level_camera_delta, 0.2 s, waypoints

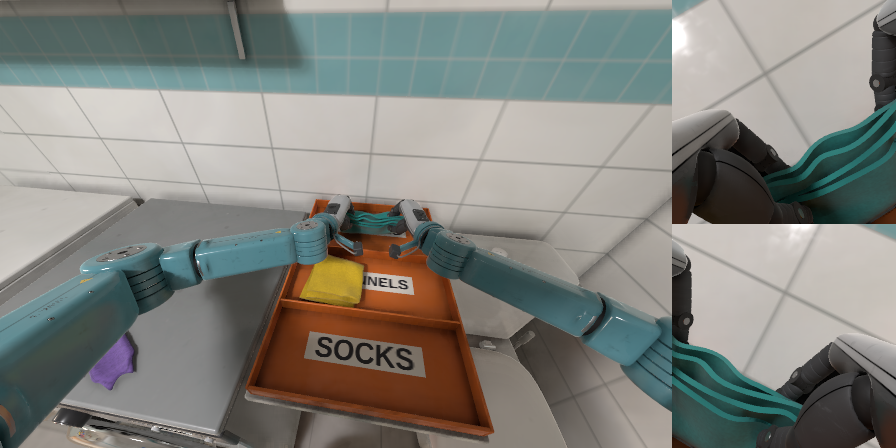R 152 391 472, -27 77 58, 11 -57 81, 6, tips 15 32 125, 22 53 126, 4 54 127. L 38 393 487, 33 79 52, -11 58 -81, 7, tips 16 -32 125, 21 -53 126, 4 -54 126. Base. Head 9 40. Camera 465, 0 65 76, 100 0 0

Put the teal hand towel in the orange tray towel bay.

R498511490511499499494t503520493i498488495m501492496 L498510488511499498493t502480493i499513495m501506497 B500500500 E496500
